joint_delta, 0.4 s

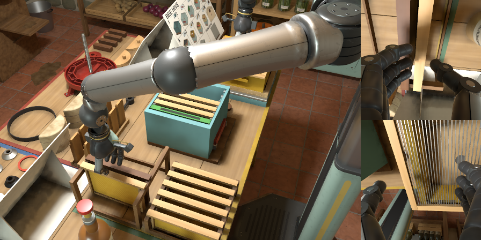R joints 93 73 -123 116 -54 -5 -136, 396 -343 244, 2 18 -98, -9 -98 -18, 110, tips 0 -65 145, 23 63 147, 0 63 147, -23 63 147. L joints 86 39 -124 58 -55 19 25, 610 403 209, -1 -6 -100, 0 100 -6, 27, tips 0 23 145, 23 -21 146, 0 -21 147, -23 -21 146. Torso joints 941. Base. Camera 135 979 1084, 27 -67 -69, -93 -37 -1

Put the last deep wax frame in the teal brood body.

R500500500500500500500501t500500500i500500500m500500500r500500500 L485494502481508500492501t500500500i500500500m500500500r500500500 B500500500
